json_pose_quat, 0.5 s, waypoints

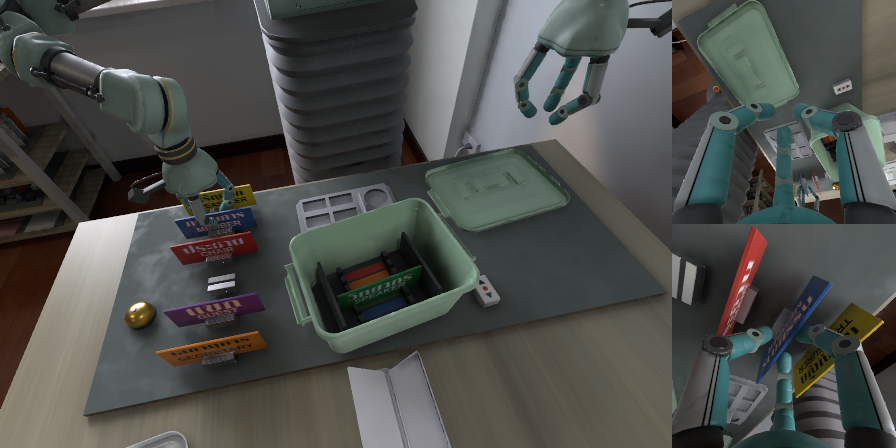R 367 -338 76, 0 0 -100, -100 6 0, 30, tips 0 -24 147, 20 11 147, -20 12 147. L 495 221 261, 0 0 -100, 99 12 0, 23, tips 0 20 146, 17 -10 146, -17 -10 146. Base. Camera 863 -173 554, -64 10 -76, 24 97 -7
{"right": {"position": [0.367, -0.338, 0.076], "rotation": [0.000, -0.687, 0.726, 0.002], "gripper": 0.030, "thumb": [0.000, -0.024, 0.147], "index": [0.020, 0.011, 0.147], "middle": [-0.020, 0.012, 0.147]}, "left": {"position": [0.495, 0.221, 0.261], "rotation": [0.001, 0.664, 0.747, 0.002], "gripper": 0.023, "thumb": [0.000, 0.020, 0.146], "index": [0.017, -0.010, 0.146], "middle": [-0.017, -0.010, 0.146]}, "base": [0.000, 0.000, 0.000]}

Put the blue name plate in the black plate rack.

{"right": {"gripper": 0.009, "thumb": [0.000, -0.012, 0.146], "index": [0.013, 0.008, 0.146], "middle": [-0.010, 0.006, 0.146]}}
